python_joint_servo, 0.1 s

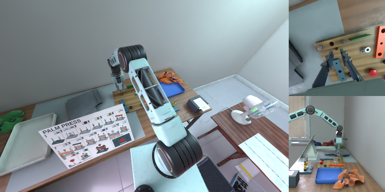R joints -16 59 5 67 -5 55 12, 627 200 83, 0 0 -100, 16 -99 0, 29. Torso joints 406. Base. Camera -6 119 736, 62 -13 -78, -21 -98 0
arm.servo_j([-0.278, 1.026, 0.083, 1.166, -0.087, 0.956, 0.209])
arm.gripper.move(0.029)
torso.move(0.406)
base.move(0.000, 0.000, 0.000)

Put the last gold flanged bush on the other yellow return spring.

arm.servo_j([-0.278, 1.037, 0.082, 1.172, -0.087, 0.935, 0.210])
